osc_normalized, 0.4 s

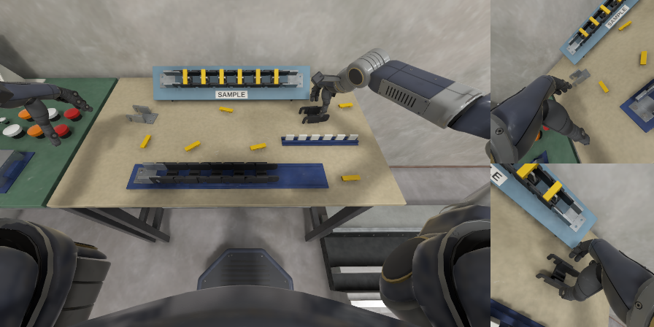R 639 -264 913, 0 0 -100, 100 10 0, 65, tips 14 7 124, 24 86 125, 6 86 125, -10 41 66, -21 40 59. L 434 439 1031, 0 0 -100, -98 18 0, 96, tips 15 12 123, 21 -106 124, 4 -106 125, -13 -107 122, -28 -104 102. Base. Head 0 58. Camera 102 1 1375, 53 0 -85, 0 -100 0

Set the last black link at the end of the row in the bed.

[0.001, 0.002, -0.150, 0.000, 0.000, 0.000, -0.35, 0.000, 0.000, 0.000, 0.000, 0.000, 0.000, 0.000, 0.000, 0.000, 0.000, 0.000, 0.000, 0.000, 0.000, 0.000, 0.000, 0.000, 0.000, 0.000, 0.000, 0.000, -1.00, 0.000, 0.000, 0.000, 0.000, 0.000, 0.000, 0.000, 0.000, 0.000, 0.000, 0.000, 0.000, 0.000, 0.000, 0.000, 0.000, 0.000, 0.000, 0.000, 0.000]
